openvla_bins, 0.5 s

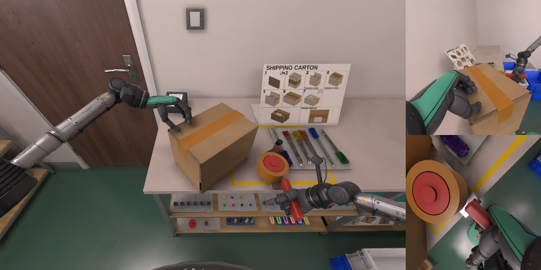R 237 229 596, -89 26 37, 45 40 80, 38, tips -1 -13 120, 21 42 65, 6 38 66, -6 33 61, -13 28 64. L -68 -36 573, 50 79 35, -80 58 -16, 27, tips 16 -26 124, 21 -68 125, 4 -68 125, -12 -69 122, -28 -71 109. Base. Head 0 45. Camera 1432, 0 -69 -72

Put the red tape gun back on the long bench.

126 142 141 129 128 128 104 128 128 128 128 128 128 128 128 128 128 128 128 128 128 128 128 128 128 128 128 128 107 128 128 129 128 128 128 128 128 128 128 128 128 128 128 128 128 128 128 128 128
